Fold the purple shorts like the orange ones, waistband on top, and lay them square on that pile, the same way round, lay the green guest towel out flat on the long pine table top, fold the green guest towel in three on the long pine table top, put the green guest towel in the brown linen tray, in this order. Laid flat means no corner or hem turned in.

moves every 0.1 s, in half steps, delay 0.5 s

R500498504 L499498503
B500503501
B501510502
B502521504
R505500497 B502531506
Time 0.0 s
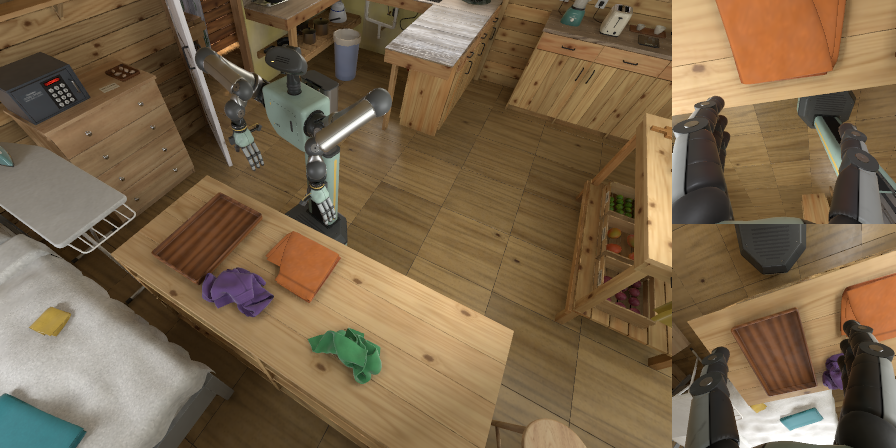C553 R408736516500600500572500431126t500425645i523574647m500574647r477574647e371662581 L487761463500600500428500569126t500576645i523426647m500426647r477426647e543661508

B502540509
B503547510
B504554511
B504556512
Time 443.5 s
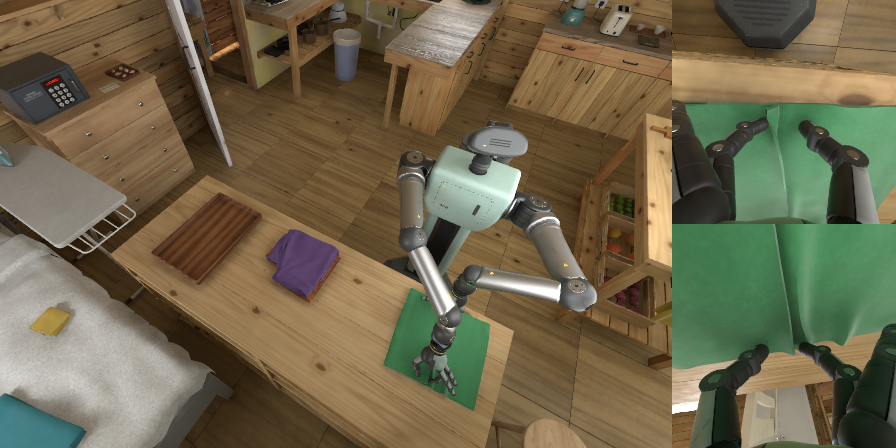C553 R593822310488590457588490453034t500473645i523603629m500525647r477603629e575732407 L627823379498600501586502448034t500526645i523397629m500474647r477397629e684714347

Lm500502500
R500496504 L501496502
R500490504 L503492501
R500482504t500499501 L506486499
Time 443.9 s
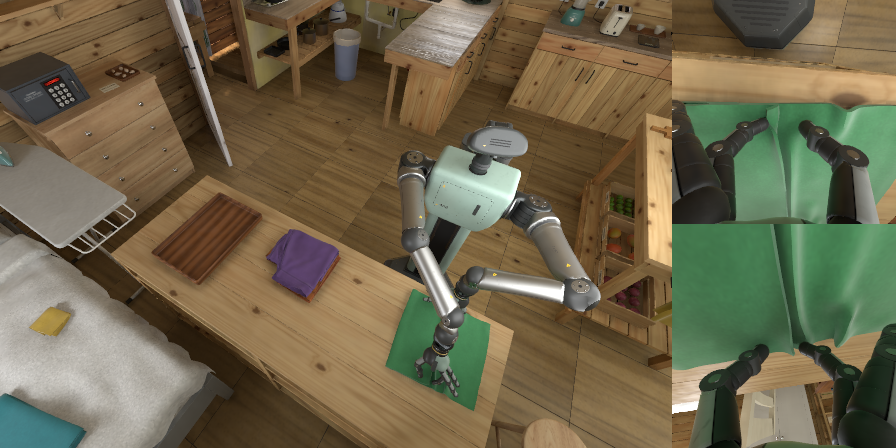C553 R594822309488589457588489453034t500473645i523603629m500525647r477603629e577733406 L629823378498600501586502448034t500526645i523397629m500474647r477397629e686714347

R498472505 L510478497m500501499
R498466505501498497500 L511472496501500502500
R497464504 L510470497m500499500
R500466504501500497500 L510470497501500502500
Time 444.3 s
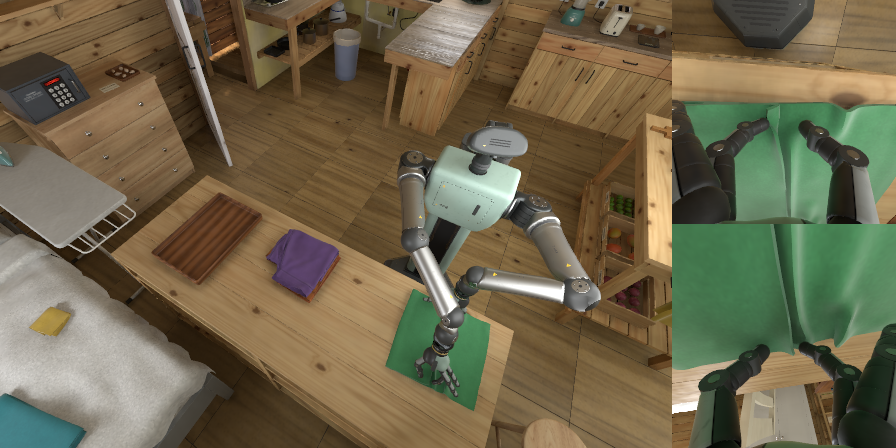C553 R594822310488589457588489453033t500474644i523603629m500525647r477603629e577733406 L629823378498600501586502448033t500526645i523397629m500475647r477397629e686714347

R500468504503500496500 L508470498501500502500
R499472503 L506472499501500502500
R498478501 L504476500
R498484501 L502482499501500502500
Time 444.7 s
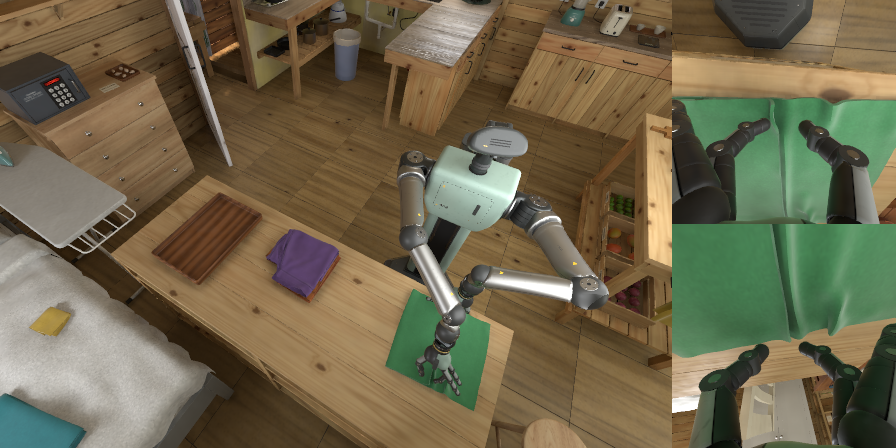C553 R594816310489590457588489454034t500473645i523603629m500525647r477603629e575730406 L631818377497600501586503448032t500526645i523397629m500477646r477397629e690712348

hold
hold
hold
B500502500
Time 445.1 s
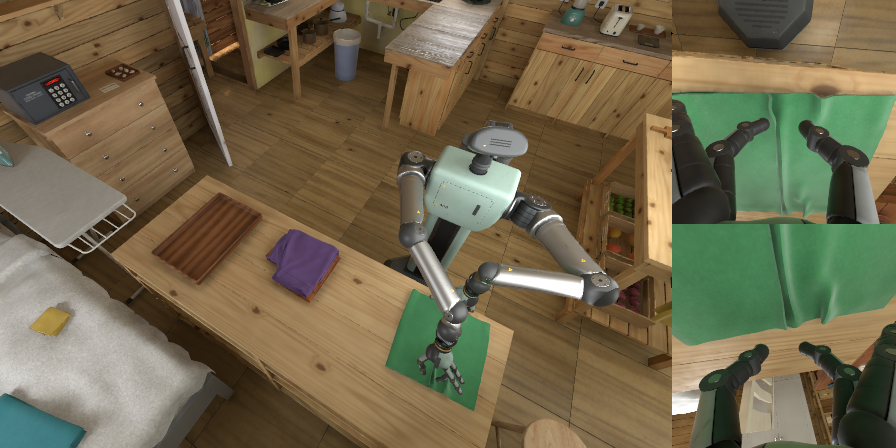C553 R595811310491590458588488454034t500473645i523603629m500525647r477603629e573726406 L633812376496600502586505448033t500526645i523397629m500475647r477397629e696709349

B500510500
B500522500
B501535500
B501545501
B501553501
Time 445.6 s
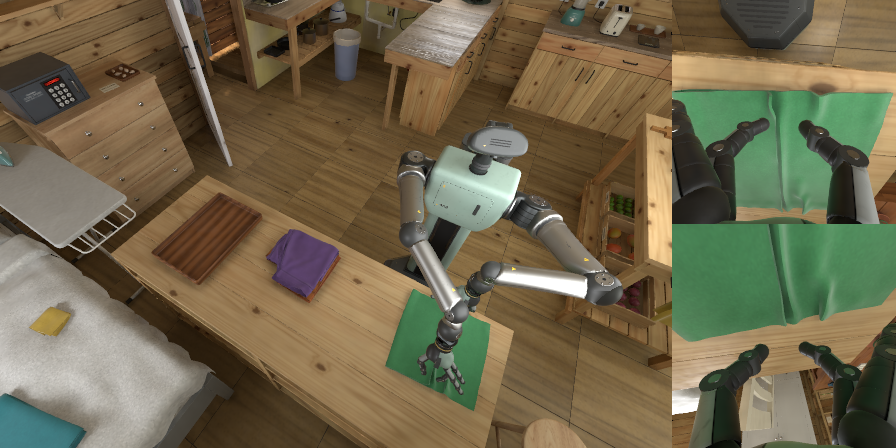C553 R594809309491590458588488454034t500473645i523603629m500525647r477603629e574725406 L633811376495600503585506448033t500526645i523397629m500475647r477397629e698708349

B500556501
B500557500
B501553500
B501547500
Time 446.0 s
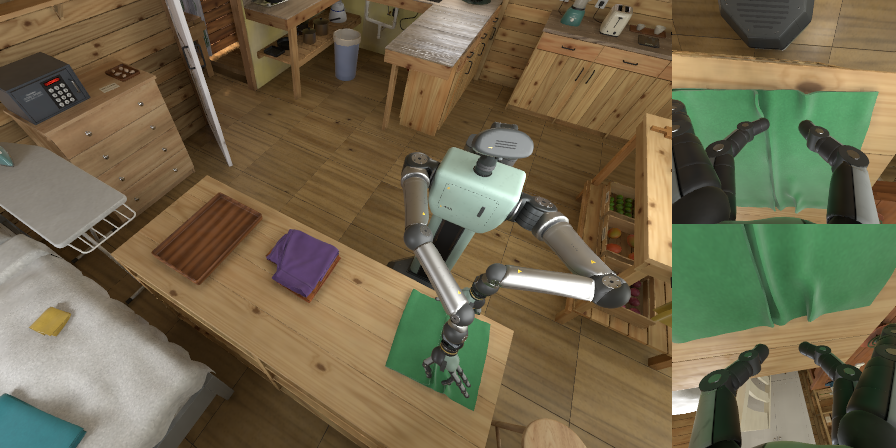C553 R601809306491590458588487454034t500473645i523603629m500525647r477603629e581725402 L640810372495600502585505448033t500526645i523397629m500475647r477397629e705708345

B501537501
B500525501
R493496508499500498500 B500512500
hold
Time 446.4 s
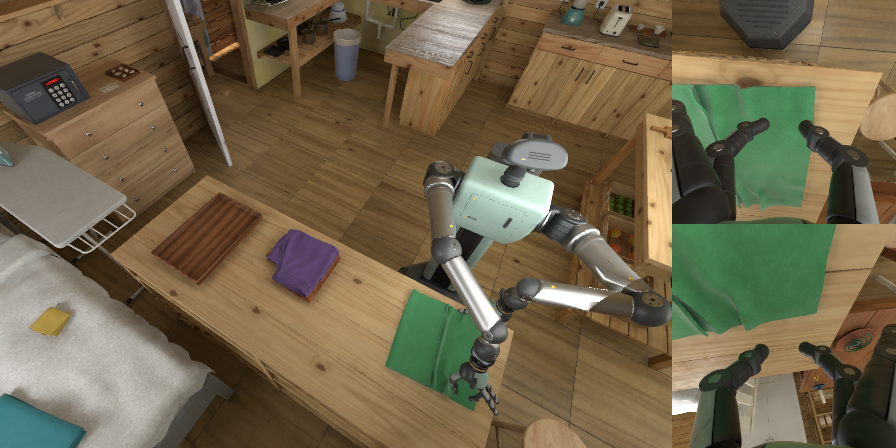C553 R623810293491590458588488454034t500473645i523603629m500525647r477603629e602725390 L662811359495600503586506449033t500526645i523397629m500475647r477397629e726708333

hold
R500498504 L499498503
hold
hold
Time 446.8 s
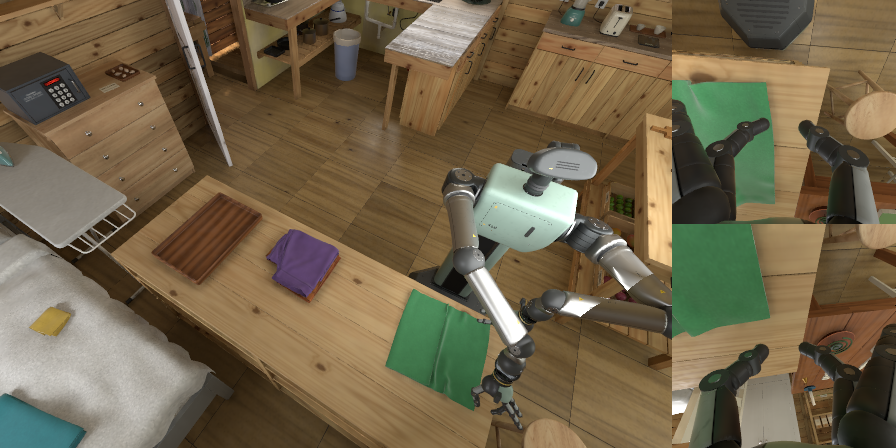C553 R638810284490590458588488454034t500473645i523603629m500525647r477603629e615725381 L676811350495600503586506449033t500526645i523397629m500475647r477397629e740708324

hold
hold
hold
hold
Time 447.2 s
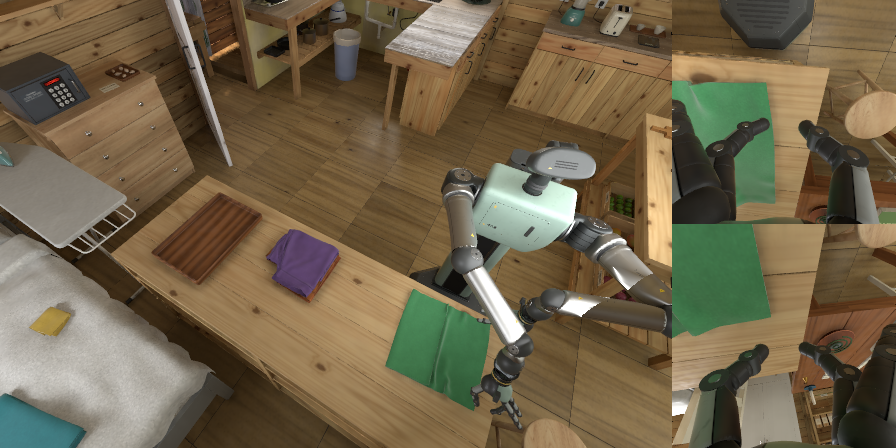C553 R636809284491590458588487454034t500473645i523603629m500525647r477603629e615725381 L675810351495600502586505449033t500526645i523397629m500475647r477397629e740708324

R498502508501500502500 L495502507m500499500
R495508512t500497500m500504500 L490504515500498500500t500504500m500496500
R492514514502502503500t500496500 L482510521499494498500
R489518517505502504500 L477516524499494498500
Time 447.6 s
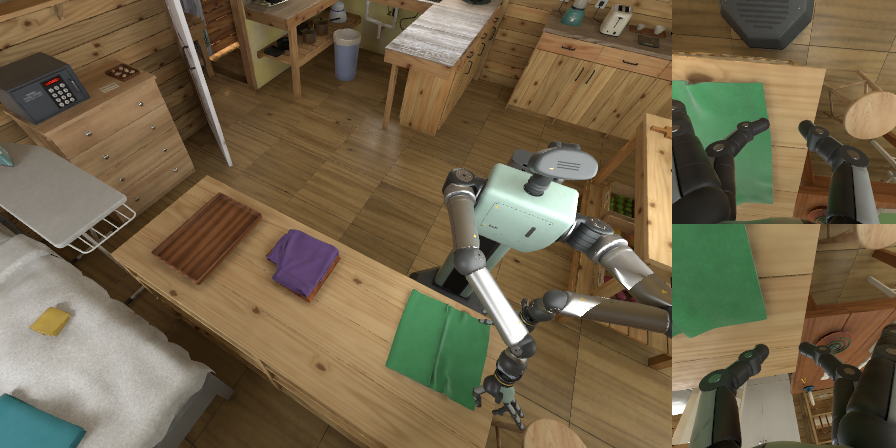C553 R638809284491590458588488454034t500473645i523603629m500525647r477603629e616725381 L677811350495600503586506449033t500526645i523397629m500475647r477397629e741708324

R490522519506502506500 L474520523499494498500
R491524517507502508500 L478524522499492498500m500499500
R494528515507502508500 L483528519499492498500
R496530514504502507500 L486530517499494498500
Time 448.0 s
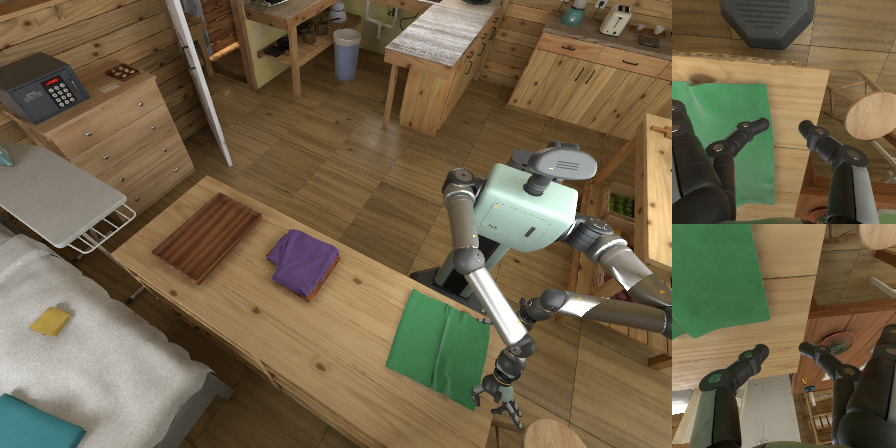C553 R637810285490590458588488454035t500473645i523603629m500526647r477603629e615725381 L675811352495600503586506449035t500527645i523397629m500474647r477397629e739708324

R492532511502502503500 L487532514499496498500
R493534508 L491532512
R497528506 L495526507
R499518507 L497518504e493510499
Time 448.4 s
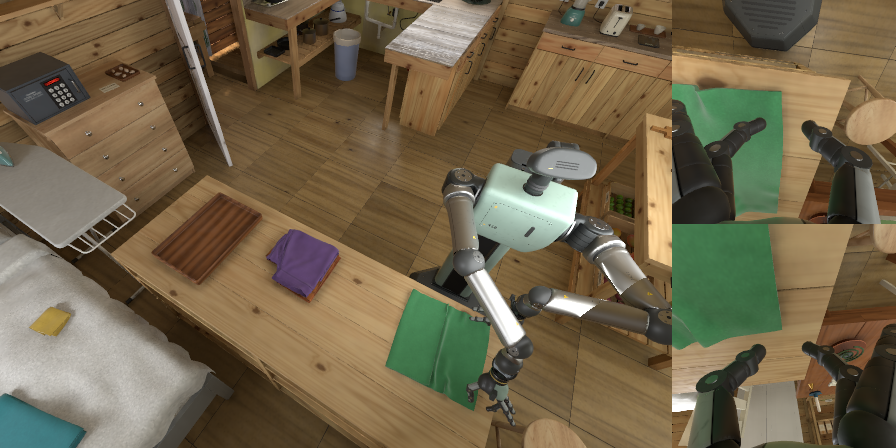C553 R635815288486592462588494452042t500469645i523603629m500529647r477603629e618728381 L670816356496600502589504454041t500530645i523397629m500471647r477397629e729711323

R501508506 L499510503
R500504504500500500500
R500504504
hold
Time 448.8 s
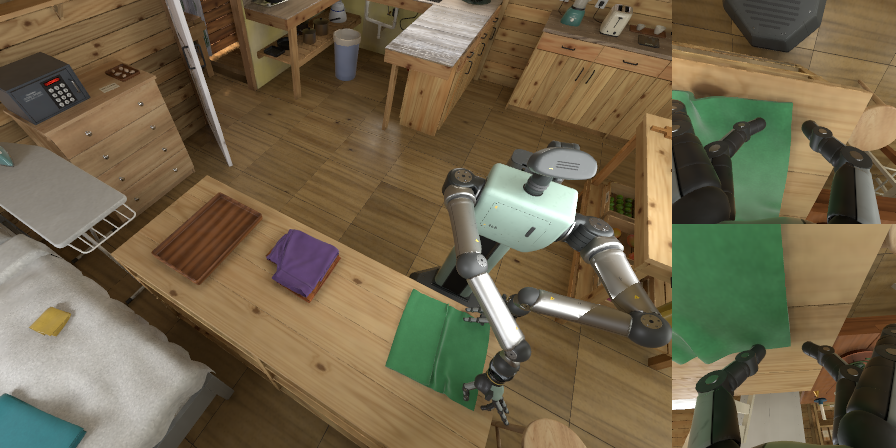C553 R634823289483592465587498451042t500469645i523603629m500529647r477603629e621733381 L668823359498600501590503457041t500530645i523397629m500471647r477397629e723716322

Rt500502500m500498500 Lt500498500m500501501
Rt500505500m500494500 Lt500495500m500504501
hold
Rt500505500m500494500 L501502502t500495500m500505500
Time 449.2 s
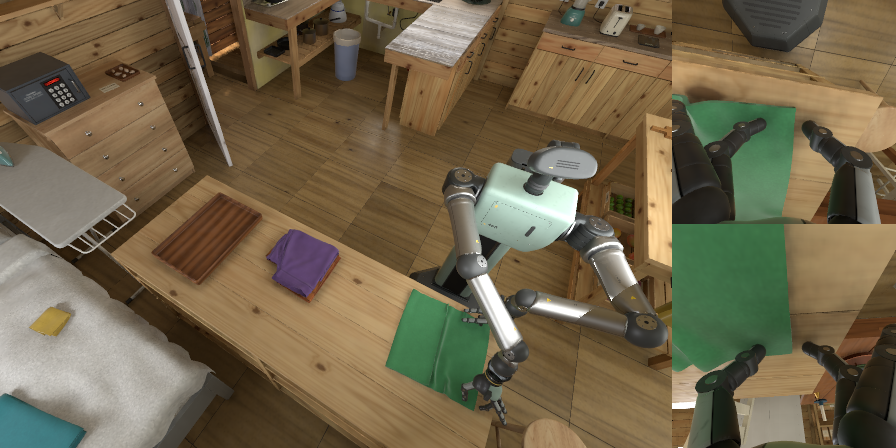C553 R634825290482592464587498451042t500469645i523603629m500529647r477603629e622734381 L667825359497600501590503457041t500530645i523397629m500472646r477397629e722718322

Rt500505500m500494500 Lt500495500m500505500
Rt500505500m500494500 Lt500495500m500505500
Rt500505500m500494500 Lt500495500m500505500
Rt500505500m500494500 Lt500495500m500505500
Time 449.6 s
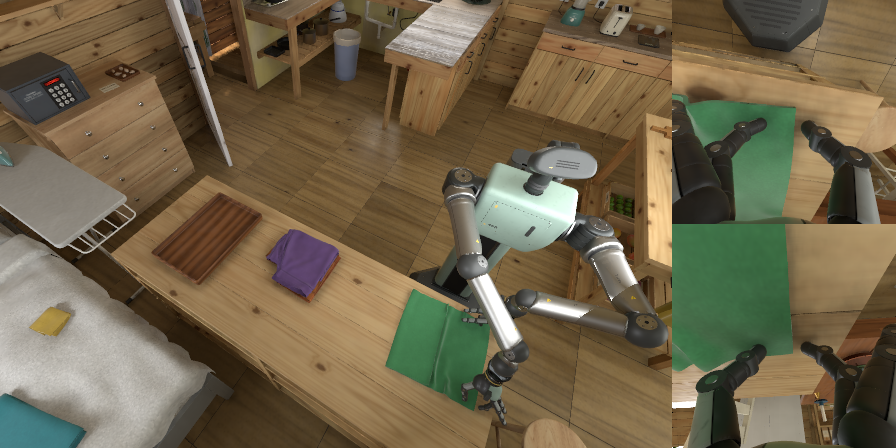C553 R633825290482592465587499451038t500471645i523603629m500526647r477603629e622734381 L667825359497600501590503457038t500528645i523397629m500473646r477397629e722718322

Rt500505500m500494500 Lt500495500m500505500
Rt500505500m500494500 Lt500495500
Rt500502500m500494499 Lt500495500m500504500
Rt500500499m500493499 Lt500495500m500504500
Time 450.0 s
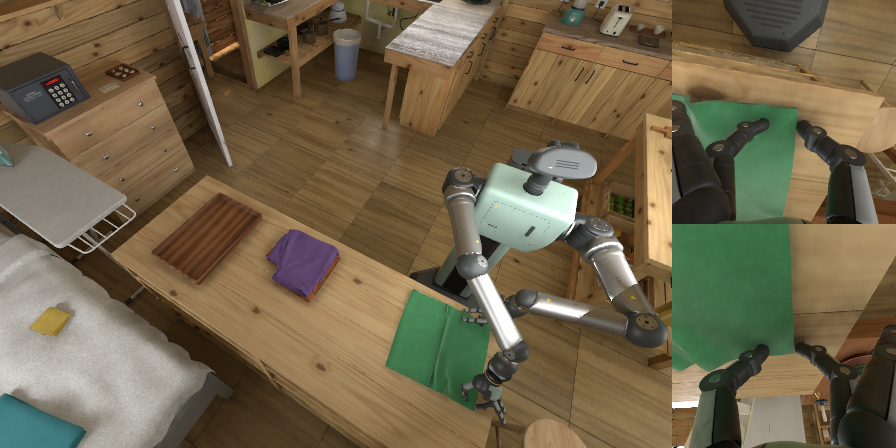C553 R633825290482592465587499451028t500474645i523603629m500519647r477603629e622734381 L667825359497600501590503457029t500523645i523397629m500476646r477397629e722718322

Rt500499500m500494500 Lt500495500m500504500
Rm500495500 Lt500495500
Rm500495500 Lt500495500m500504501
Rm500494499 Lt500495500
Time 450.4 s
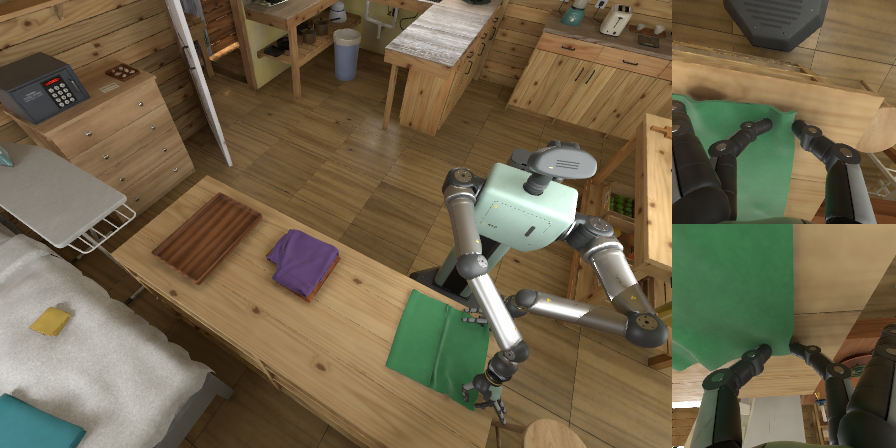C553 R633825290482592465587499451019t500477645i523603629m500514647r477603629e622734381 L667825359497600501590503457021t500518645i523397629m500479646r477397629e722718322

Rm500494500 Lt500495500m500504500
Rt500501500m500498499 Lt500495500m500505500
Rt500510497i500498502m500487493r500498502 Lt500495500m500505500
Rt500519494i500495504m500476485r500495504 Lt500495500
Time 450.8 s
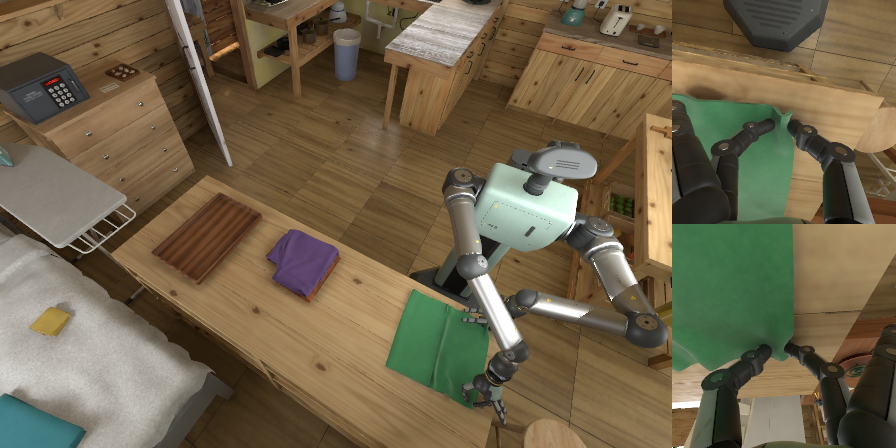C553 R634825290482592465587499451013t500476645i523603629m500507647r477603629e622734381 L667825359497600501590503457013t500512645i523397629m500482646r477397629e722718322

Rt500523491i500493506m500472480r500494505 Lt500495500m500499500
Ri500493505m500474482r500494505 Lt500494497i500501501m500509497r500501500
Ri500494505r500494505 Lt500486492i500504504m500522490r500503503
Ri500494505r500494505 Lt500480487i500506505m500533483r500506505
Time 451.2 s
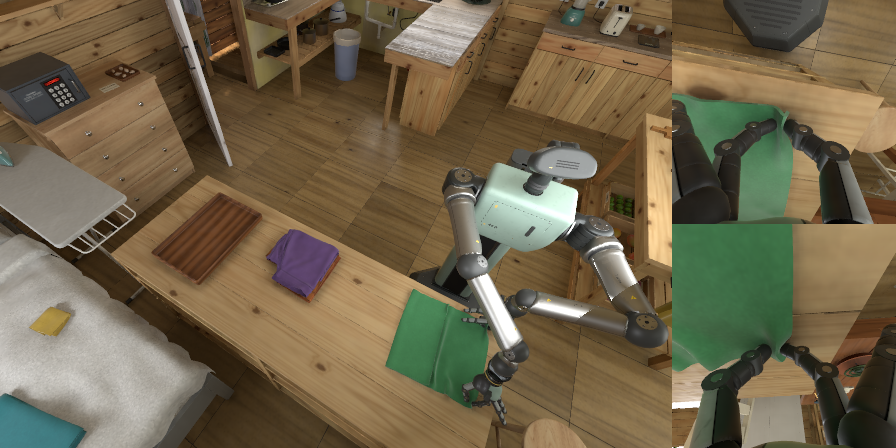C553 R634825290482592465587499451008t500476645i523603629m500502646r477603629e622734381 L667825359497600501590503457005t500508645i523397629m500485646r477397629e722718322

Ri500493504r500493505 Lt500479487i500507506m500533482r500507506
Ri500494504 Li500508506r500507506
Ri500496503 Li500506504r500506505
Ri500494504r500497502 Li500505503r500505504
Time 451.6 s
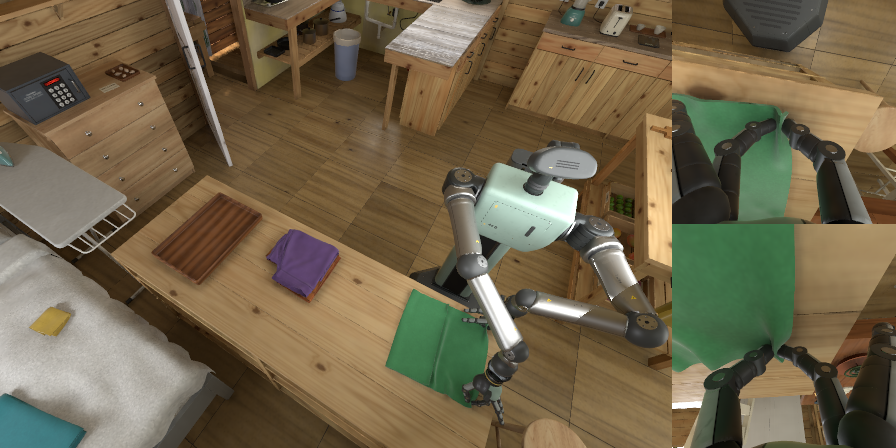C553 R634825290482592465587499451001t500480644i523595635m500499644r477597634e622734381 L667825359497600501590503457003t500505645i523397629m500484646r477399630e722717322

Ri500496502r500497502 Li500506504
Ri500500499 Li500507504r500502502
Ri500501499
Ri500497501
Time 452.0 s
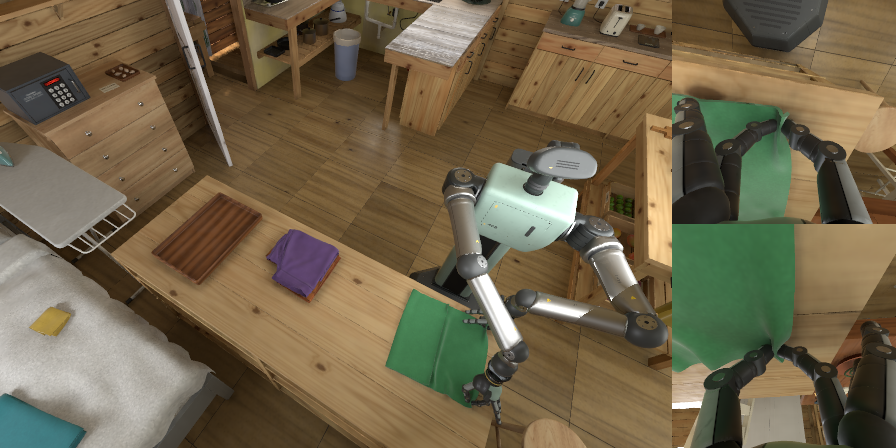C553 R634825290482592465587498451001t500480644i523588640m500499644r477589640e622734381 L667825359497600501590503457001t500505645i523407637m500486646r477406636e722718322

Ri500494503 Li500504502r500501501
Li500504502r500503502
Ri500495502
Li500503501r500501500
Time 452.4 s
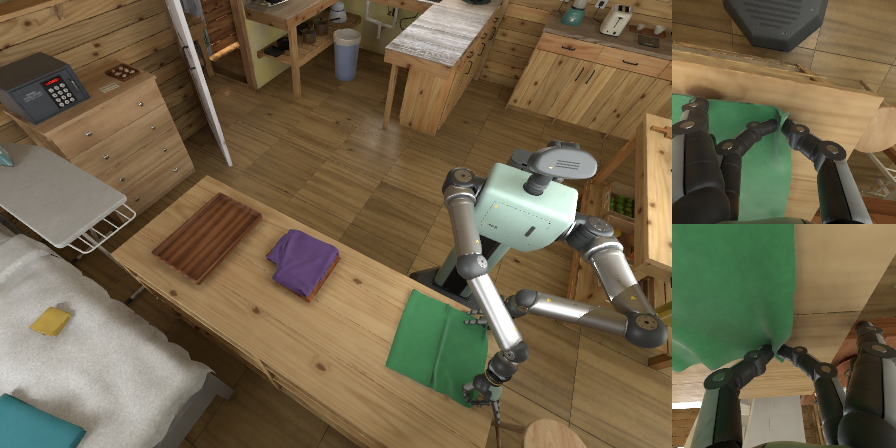C553 R634825290482592465587498451001t500480644i523585642m500499644r477587641e622734381 L667825359497600501590503457001t500505645i523414642m500486646r477411640e722718322

hold
Li500502501r500500499
Lr500503502
Lr500505503
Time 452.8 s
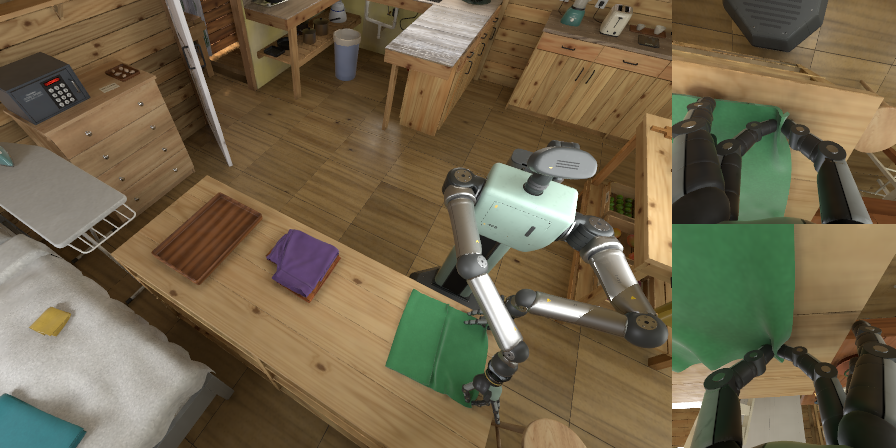C553 R634825290482592465587498451001t500480644i523581644m500499644r477586642e622734381 L667825359497600501590503457001t500505645i523419644m500486646r477413641e722718322

Li500501500r500506503
Lr500502501
Lr500501500
Lr500502500
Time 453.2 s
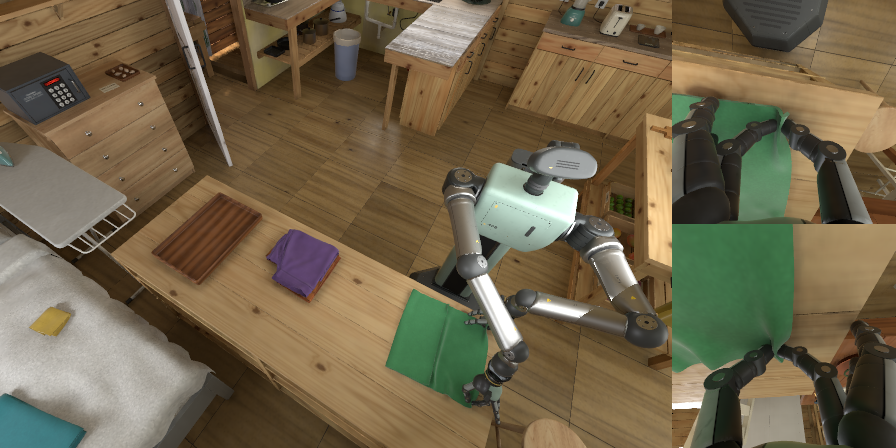C553 R634825290482592465587498451001t500480644i523580644m500499644r477586642e622734381 L667825359497600501590503457001t500505645i523421645m500486646r477414641e722718322

Lr500502501
Lr500503501
hold
hold
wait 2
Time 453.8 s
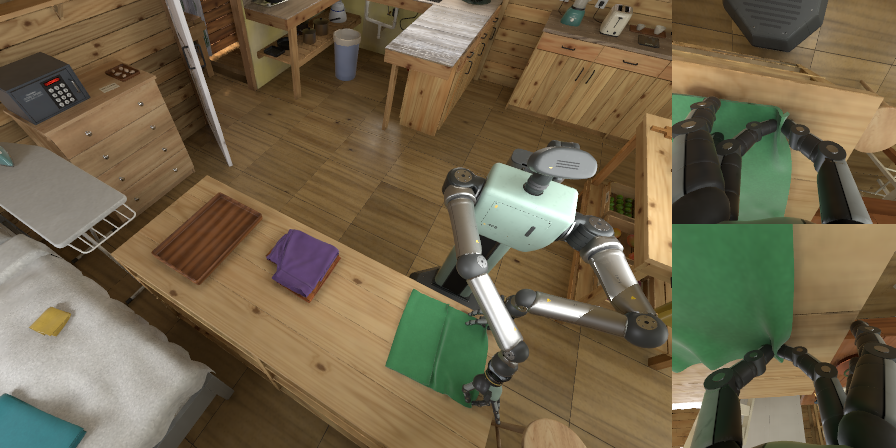C553 R634825290482592465587498451001t500480644i523580644m500499644r477586642e622734381 L667825359497600501590503457001t500505645i523422645m500486646r477421645e722718322

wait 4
R500498504499498498500 L501498502
R500494504498496497500 L501494502
R502488503496494493500 L503488501500500500500
R505480504494494490500t500515495i500498501m500481489 L504482500
R508478502492494490500t500514495m500482489 L509482500
R512484500493492492500m500481489 L511484499
R514488497493492492500t500515494m500480487 L514488497
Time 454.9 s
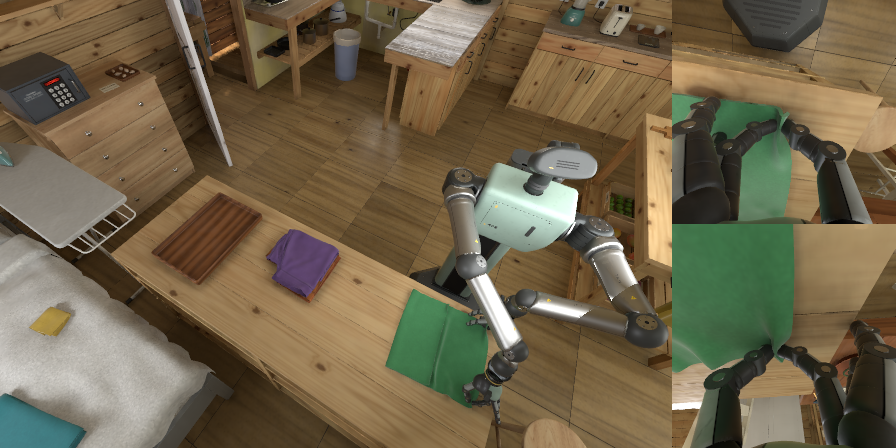C553 R634825290483592464588497452001t500480644i523579644m500499644r477586642e621734381 L667825359497600501590503457001t500505645i523422645m500486646r477423645e722717322

R514490497494494494500m500479487 L518492495
R511494496495496496500t500516494 L515496494
R510496497496498497500i500501500m500478486 L508498498500500500500
Rt500517493 L504498500
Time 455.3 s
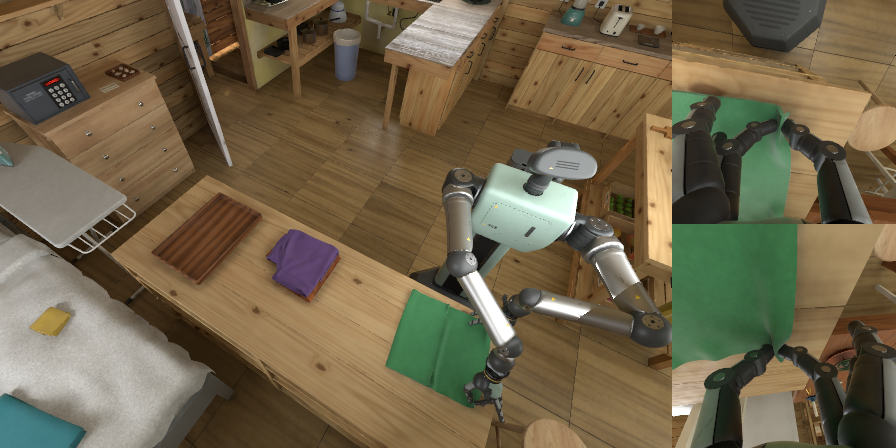C553 R636822289490591460589490456001t500480644i523577645m500499645r477586642e612731382 L669822358497600501590503457001t500505645i523422645m500486646r477423645e724716322

Rm500477485 L501498502
Rt500518493m500476485
Rm500476484
R499496503m500475483 L499496503
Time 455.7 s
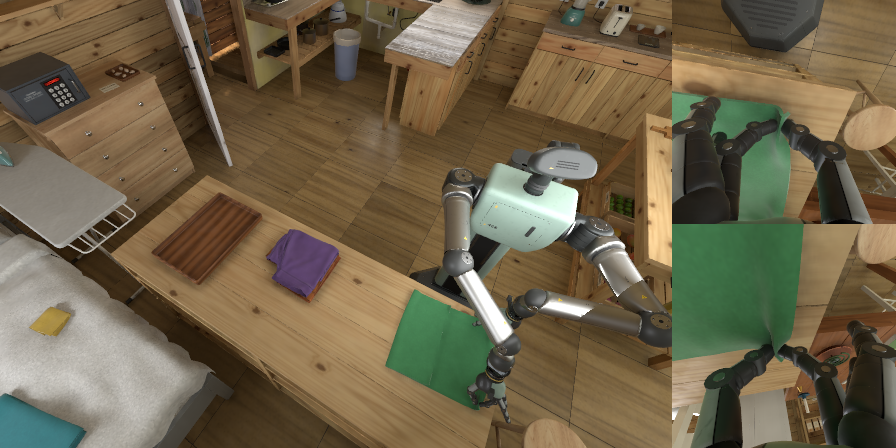C553 R639820288495590456591485460001t500480644i523577645m500499645r477586642e609731382 L672821357497600502590503457001t500505645i523423645m500486646r477423645e729715322

R494486506t500519492m500474483 L496486505
R489474509500498500500m500474482 L490474508500502500500
R480460513502498499500t500520492m500473482 L482458512
R476452518t500520491m500473481 L476448515500502500500e482460508
R471448518502498499500e473464508 L471442518e487472505
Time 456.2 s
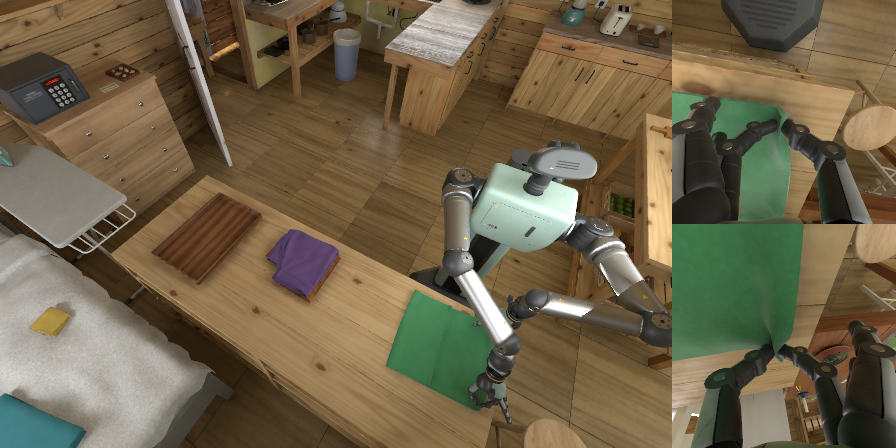C553 R639820288496589456591485461001t500481644i523578645m500499645r477586642e609731382 L672821357497600502590503457001t500505645i523423645m500486646r477423645e729715322

R470452516503498498500 L469446517e474464510
R468452516 L467450518
R465454519503500498500 L463452520
R460458522 L460456522
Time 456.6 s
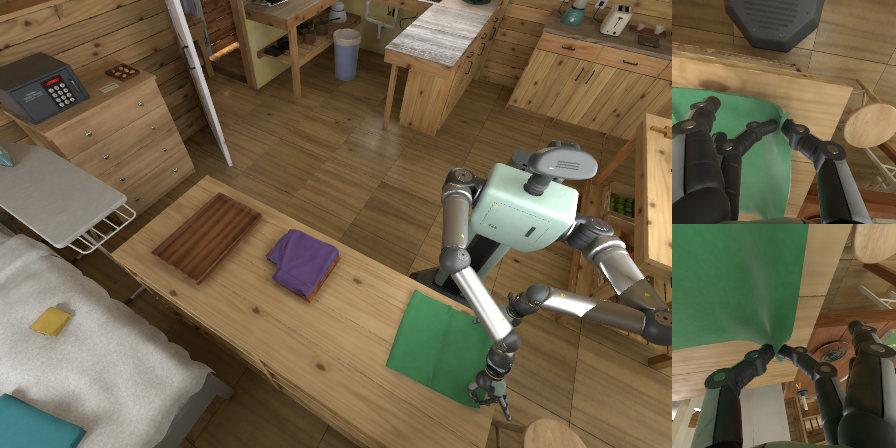C553 R636814289496590456591485461001t500481644i523578645m500499645r477586642e605727383 L670814358497600502590504456001t500505645i523423645m500486646r477423645e728711322

R456460524503500498500 L457458522
R454466523503500498500 L453466526
R450474525505500497500 L448472529
R447476525505500497500 L446476530
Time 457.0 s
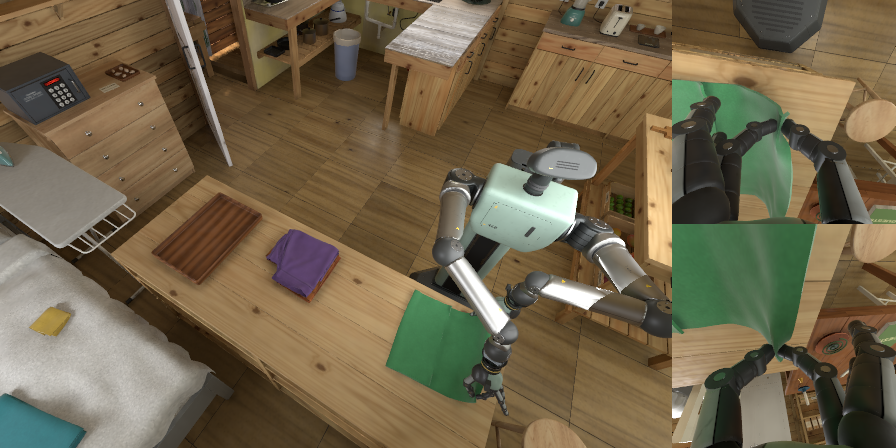C553 R630804292498591458591484462001t500481644i523578645m500499645r477586642e598719386 L663803362497600502589504455001t500505645i523423645m500486646r477423645e723702325

R447476525505500497500 L445478528e445484521
R448480526505500497500 L448482529
R448484526505500497500 L449486531
R448492526505500497500 L448494529
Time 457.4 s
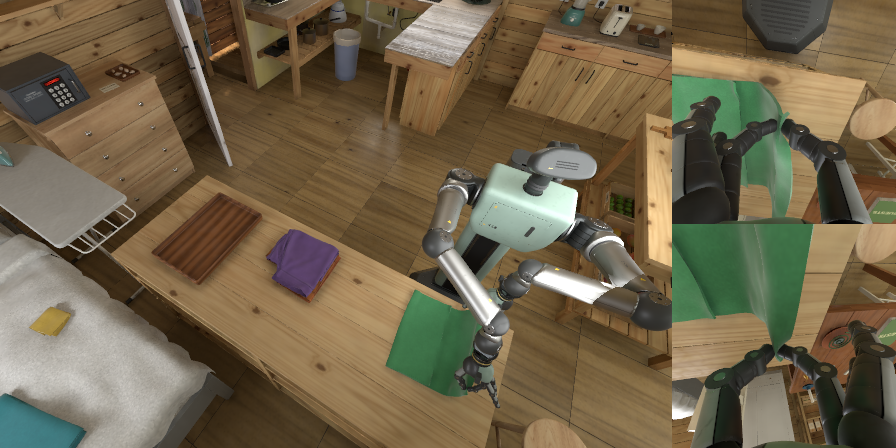C553 R620796297499592460591484461001t500481644i523578645m500499645r477586642e589714390 L653795367497600502589504455001t500505645i523423645m500486646r477423645e714697328

R447498527506500499500 L447500527
R447506527508500498500 L448508526
R449512528507500496500 L448512526
R448516529505500497500 L447516527e446510530
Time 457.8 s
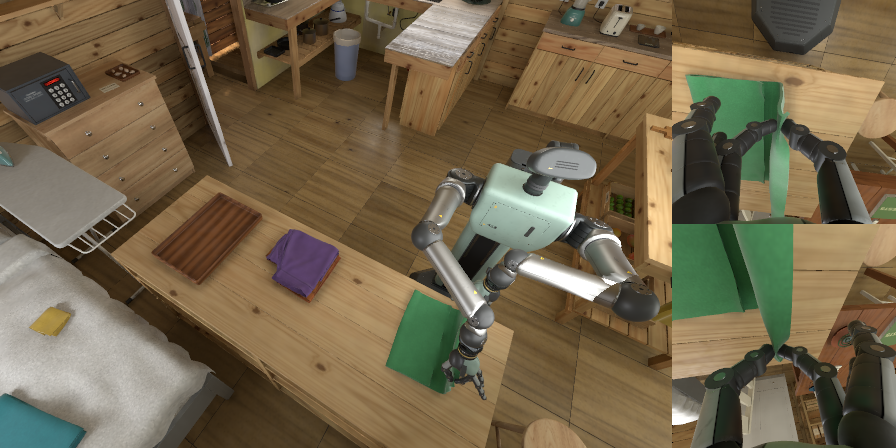C553 R609792302501593463590483461001t500481644i523578645m500499645r477586642e581711395 L642790373497600502589503455001t500505645i523423645m500486646r477423645e702694332

R448516526505500497500e478504519 L449520528
R450522525505500497500 L452526529
R455528523506500499500 L455532527
R462538521506500499500 L460540522
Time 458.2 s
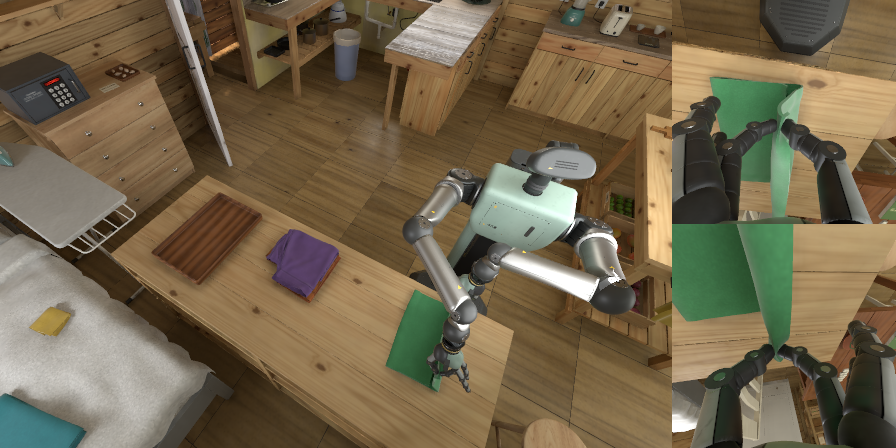C553 R597792308503595468590483460001t500481644i523578645m500499645r477586642e574711400 L630791378497600502589503455001t500505645i523423645m500486646r477423645e690695337

R465542519506500499500 L464542518
R467546518507502501500 L469546517
R472548516505502502500 L473550517
R477548513505500502500 L479550512
